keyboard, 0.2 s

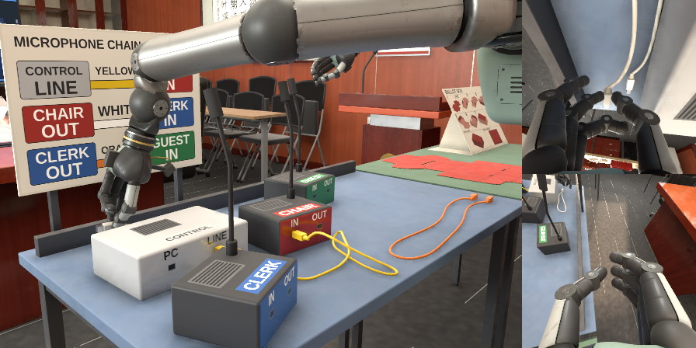R 191 33 1558, -71 59 -38, -59 -22 77, 4, tips 0 -12 145, 23 10 147, 0 10 147, -23 10 147. L -284 287 864, -32 94 -11, 60 11 -79, 8, tips 0 12 148, 23 -37 150, 0 -14 148, -23 19 112. Base. Camera 1135, 0 22 97, 100 0 0

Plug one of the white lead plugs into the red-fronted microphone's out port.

L> x8 thumb 0 6 1 index 0 2 0
